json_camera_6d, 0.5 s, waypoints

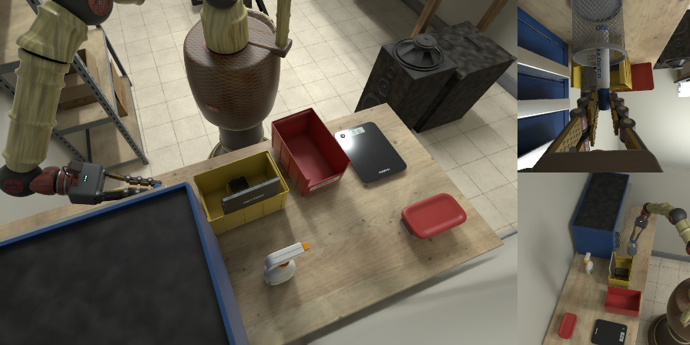R -276 43 721, 92 10 37, -10 -86 49, 17. Camera 807, -1 -50 -87
{"arm": {"position": [-0.276, 0.043, 0.721], "rotation": [-0.373, 0.494, 0.785, -0.102, -0.863, 0.495], "gripper": 0.017}}

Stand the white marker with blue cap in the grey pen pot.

{"arm": {"position": [-0.273, 0.063, 0.757], "rotation": [-0.376, 0.498, 0.781, -0.108, -0.861, 0.497], "gripper": 0.009}}
